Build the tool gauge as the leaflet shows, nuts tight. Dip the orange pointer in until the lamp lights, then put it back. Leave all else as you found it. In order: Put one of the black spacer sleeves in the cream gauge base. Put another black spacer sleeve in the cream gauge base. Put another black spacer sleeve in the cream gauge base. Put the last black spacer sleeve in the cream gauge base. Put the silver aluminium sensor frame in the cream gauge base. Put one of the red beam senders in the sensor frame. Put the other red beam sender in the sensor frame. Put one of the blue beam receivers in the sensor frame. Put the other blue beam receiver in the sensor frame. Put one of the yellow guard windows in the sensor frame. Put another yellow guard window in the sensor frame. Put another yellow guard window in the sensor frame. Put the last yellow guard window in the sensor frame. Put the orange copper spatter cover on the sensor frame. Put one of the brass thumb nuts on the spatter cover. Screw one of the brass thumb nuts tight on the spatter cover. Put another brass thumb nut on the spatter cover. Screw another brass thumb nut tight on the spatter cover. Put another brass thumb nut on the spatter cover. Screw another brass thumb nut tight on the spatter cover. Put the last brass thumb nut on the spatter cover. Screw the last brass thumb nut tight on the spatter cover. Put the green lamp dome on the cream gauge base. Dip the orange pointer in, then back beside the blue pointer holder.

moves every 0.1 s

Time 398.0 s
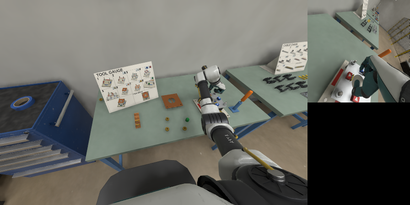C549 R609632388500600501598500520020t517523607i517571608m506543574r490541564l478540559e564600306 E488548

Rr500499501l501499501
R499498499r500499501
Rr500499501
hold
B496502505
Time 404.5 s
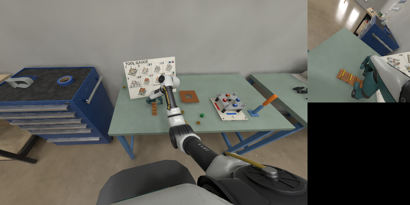C549 R500645372500600501400500502027t516518607i516576608m506543574r490540566l479539559e530613297 E488548

R495509498
R499507498
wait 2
R499499499
hold
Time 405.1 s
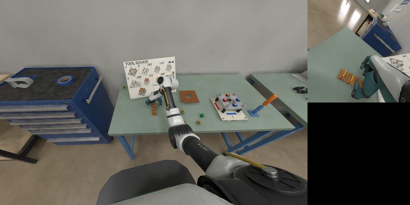C549 R500648372500600500400500501027t516518607i516576608m506543574r490540566l479539559e529613298 E488548

hold
hold
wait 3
R500508498499499500500t500501500i500499500
R500518498t501504499i501496499m500500498r500500499l500500499
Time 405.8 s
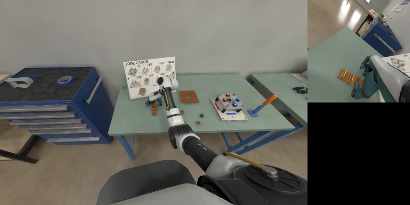C549 R500649372500600500400500501027t516518607i516576608m506543574r490540566l479539559e529613298 E488548

R500521498t501504500i501495500m499500500r500500501l501500500
R499518498t500502499i500498499r500500499l501500500
R499514498t500502500i500499500m500500501r500500501l500500501
R499510499t500499500i500498500r500500499l499500500
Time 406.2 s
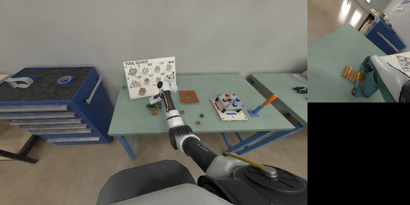C549 R500658372500600499400500500021t516522606i517572607m506543574r490540566l479539560e529613297 E488548

Rt500501500i500499500r500500501
R500500499i500498500m500500499r500500499l500500499
Rt500501500i500501500m500500501r500500501l501500500
hold
R499498499m500500501
Rt501504500i501495500
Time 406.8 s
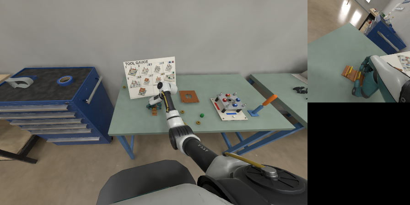C549 R500659372500600499400500500020t516523606i517572607m506543575r490540566l479539559e529614297 E488548

hold
Rt501504500
Ri500495500
Rt500502500
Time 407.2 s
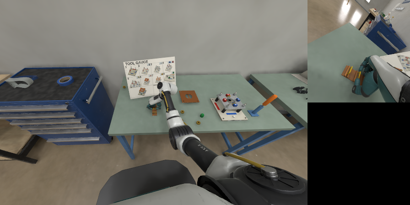C549 R500659372500600499400500500012t517527606i518566608m506543575r490540566l479539559e529613297 E488548

Rt500502500i500495500
Rt500499500i500499500
Rt500501499i500498499m500500498r500500498l500500499
Rt500502499m500500497r500500497l500500497
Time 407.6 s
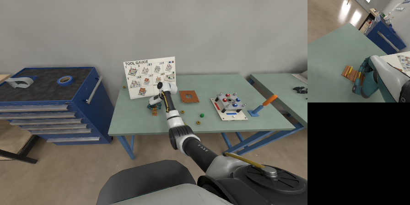C549 R500659372500600499400500500011t517527606i518563608m506543573r490540565l479539559e529613297 E488548

Rt500504499i500497499m500500497r500500497
R499496499m500500497r500500497l501500497
R499491499i500496499m500500497r500500497
R499484499i501496498m500500497l500501498
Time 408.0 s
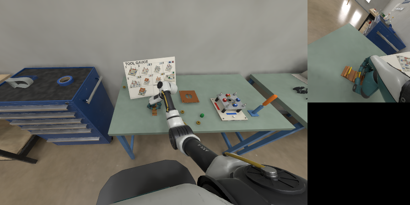C549 R500657372500600500400500500009t517529606i518563608m506543569r490540561l479539555e529613297 E488548

R499478499m500500497r500501498
R507476499500502500500
R520479500500506500500
R536485501500511500500m500501499r499501499l500501499
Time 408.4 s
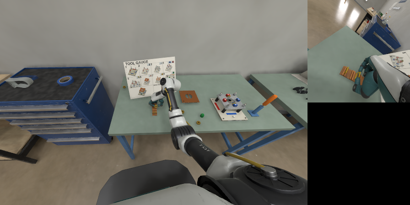C549 R505649372500600500400500506009t518529606i518563608m506543567r490541560l479540554e532614297 E488548

R547490502500515500500
R554493503500518500500
R556493503500519500500
R556492503500519500500
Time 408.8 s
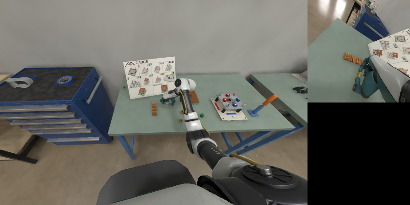C549 R527646373500600500405500530009t518529606i518563608m506544566r490541559l478541554e549617293 E488548

R557492503500519500500
R557492503500519500500
R557492502500519500500
R558492503500520500500
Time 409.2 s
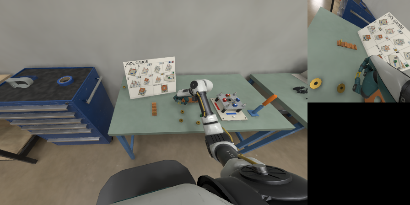C549 R550644375500600500416500555009t518529606i518563608m506544566r490541559l478541554e569615288 E488548

R557493503500520500500
R557492503500519499500
R557492502500519499500
R557492503501519500500
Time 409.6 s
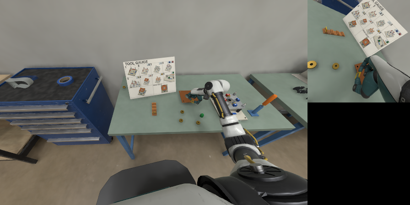C549 R574641376500600499434500575009t518529606i518563608m506544566r490541559l478541554e586608282 E488548

R556493503501519500500
R557492503500519500500
R556492503500519499500
R556492503500519499500
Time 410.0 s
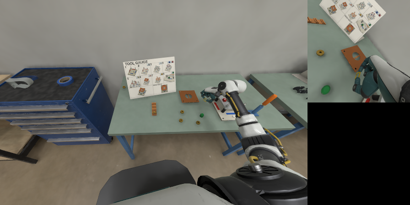C549 R597639378500600500457500590009t518529606i518563608m506544566r490541559l478541554e597600279 E488548

R554493503501518499500
R551493502501517500500
R547493502500516500500
R542493502500515499500
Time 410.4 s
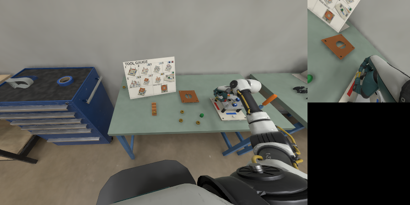C549 R618637379499600500479500598009t518529606i518563608m506544566r490541559l478541554e602594279 E488548

R537494502500513499500
R533494501500511499500
R529495501500510499500
R522497501501508499500
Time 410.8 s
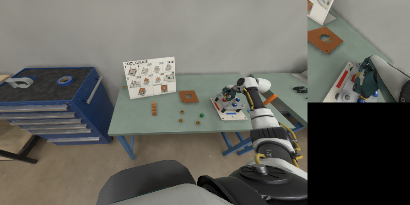C549 R632635380500600500495500600009t518529606i518563608m506544566r490541559l478541554e601591282 E488548

R516501500501506500500
R509505499500504500500
R504506499
R500505499
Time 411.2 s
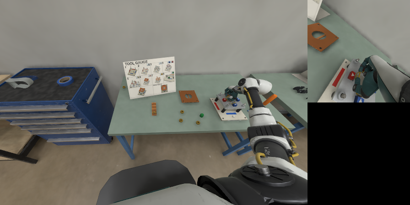C549 R635638380499600500500500600009t518529606i518563608m506544566r490541559l478541554e600590285 E488548

hold
hold
hold
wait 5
R498498498501500500500
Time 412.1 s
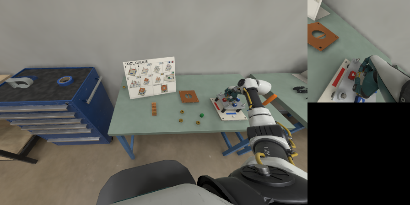C549 R635639380500600500500500600009t518529606i518563608m506544566r490541559l478541554e600591285 E488548

R498499497502500500500
R499500496503501500500
R500501496503501500500
R499500496503500500500
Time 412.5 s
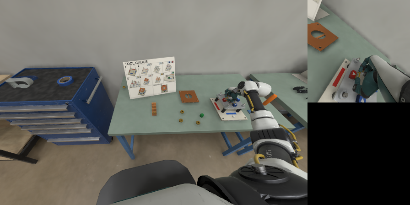C549 R635640380500600504500496600009t518529606i518563608m506544566r490541559l478541554e601591282 E488548

R498500497502500500500
R498501498
R499501499
R499501498
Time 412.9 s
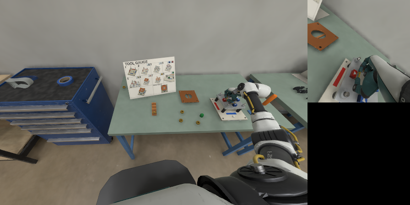C549 R635641379500600505500495600009t518529606i518563608m506544566r490541559l478541554e602592280 E488548

R499500498
R499501498499500500500
R498501499498500500500
R498501500497500500500
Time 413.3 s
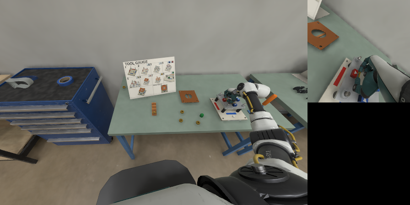C549 R635642379499600503500497600009t518530606i518563608m506544566r490541559l478541554e601592281 E488548

R498501499497500500500
R498500499
hold
hold
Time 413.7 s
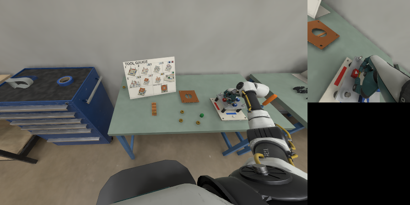C549 R635643379499600501500499600009t518530606i518563608m506544566r490541559l478541554e600592283 E488548

hold
hold
hold
hold
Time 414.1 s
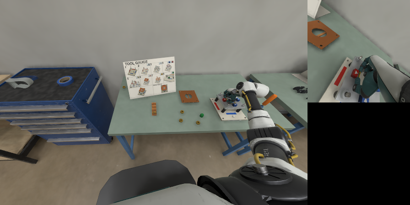C549 R635643379499600501500499600009t518530606i518563608m506544566r490541559l478541554e600592283 E488548

hold
Rt500501499i500497499
R499497498t500501500i500499500
R499496498t500498500i500502500
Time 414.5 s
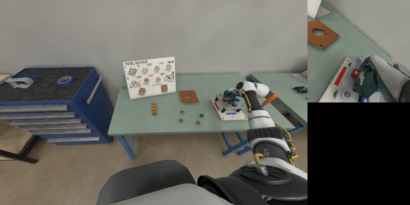C549 R635642379499600501500499600010t518529606i518564608m506544566r490541559l478541554e600592283 E488548

R499495499t500496500i500504499
R499492499t499492501i499507499m500500501r500500501l500500501
R499488498t499494501m500499504r500500502l501498503
R499483498500500499500t499497500m500500505l501499504
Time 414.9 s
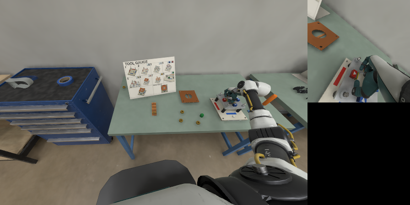C549 R635639379499600501500499600021t517522607i517571607m506544569r490541561l478540556e601591283 E488548

R499480498t500500499m500500505r500500502l500500502
R498481498m500500504r500500502l500500502
R498483498r500500502l500499502
R499487499r500500502l501499502
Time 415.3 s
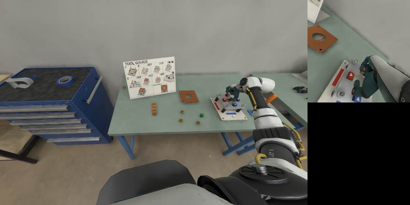C549 R635633379500600501500499600020t517522606i517572607m506544574r490541563l478539558e603589282 E488548

R499489499r500500502
hold
Rr500499501
Rr500499501
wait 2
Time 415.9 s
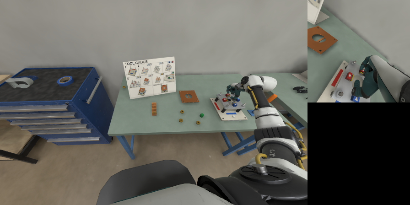C549 R635631379500600501500499600020t517522606i517572607m506544574r490540566l479539559e603588282 E488548

R493489498500498499500t499495500i499505500
R484482497500495499500
R468486495500490500500
R453498492499485500500i500501500
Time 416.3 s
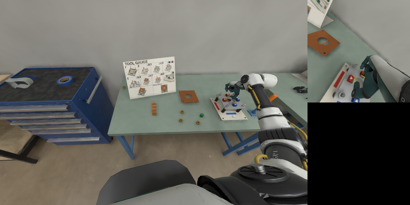C549 R629627379501600501493499600027t516518606i516576607m506544574r490540566l479539559e605587279 E488548

R444505491499482500500
R443506492500481500500
R443506493500481501500
R443506492500481501500
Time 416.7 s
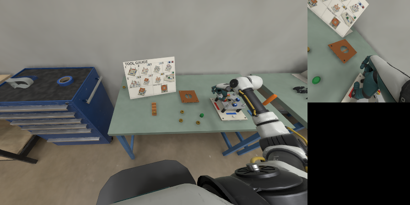C549 R607630376501600500468500595028t516517606i516576607m506544574r490540566l479539559e606591274 E488548

R443506492500482501500
R443506492500482500500
R443506493499481500500
R443506493499481500500
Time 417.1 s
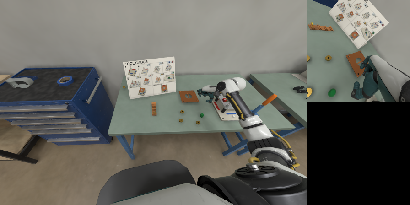C549 R584633373501600500445500583028t516517606i516576607m506544574r490540566l479539559e599599276 E488548

R443506493500481501500
R443506492500481501500
R444506492500482500500
R444505492500482500500
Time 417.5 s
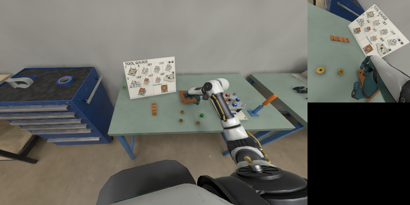C549 R564636371500600500427500568028t516517606i516576607m506544574r490540566l479539559e585610280 E488548

R443506492499481500500
R444506493499481500500
R443506493500482500500
R443505492500482500500
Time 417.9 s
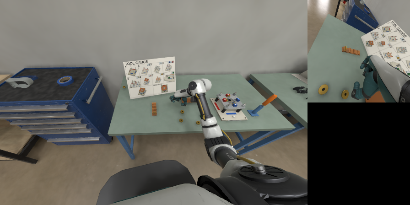C549 R539640368500600500410500544028t516517606i516576607m506544574r490540566l479539559e565618286 E488548

R444506492500482500500
R445506492500482500500
R444506492500482500500
R446505492500482500500
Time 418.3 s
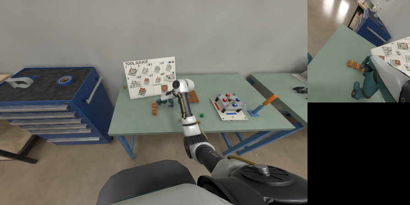C549 R516643365501600500402501520028t516517606i516576607m506544574r490540566l479539559e543620289 E488548

R451505493500484500500
R461506494500487500500
R477509496500492500500
R490510498
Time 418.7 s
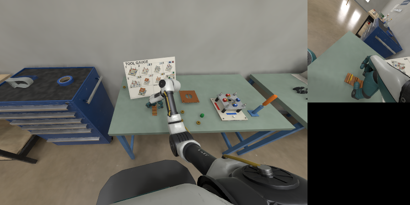C549 R500646363500600500400500501028t516517606i516576607m506544574r490540566l479539559e529618291 E488548

R499507499
hold
hold
hold
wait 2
